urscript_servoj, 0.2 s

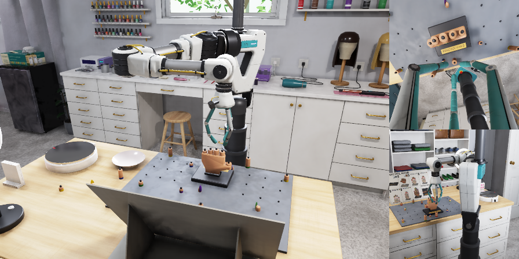R joints 76 79 -80 130 -95 89 52, 327 -285 129, 0 -1 -100, -100 1 0, 34, tips 0 -23 199, 20 12 199, -21 11 199. Torso joints 444. Base. Camera 1187 -799 611, -83 39 -40, 42 91 -1
servoj([1.3274, 1.3749, -1.3932, 2.2663, -1.6641, 1.5568, 0.9019])
rq_move(205)
set_thumb([0.000, -0.023, 0.199])
set_index([0.020, 0.012, 0.199])
set_middle([-0.021, 0.011, 0.199])
set_torso([0.444])
set_base([0.000, 0.000, 0.0000])

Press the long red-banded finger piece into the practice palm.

servoj([1.3027, 1.3594, -1.5055, 2.2692, -1.7489, 1.4550, 0.6710])
rq_move(210)
set_index([0.019, 0.011, 0.199])
set_middle([-0.020, 0.012, 0.199])
set_base([0.000, 0.000, 0.0001])
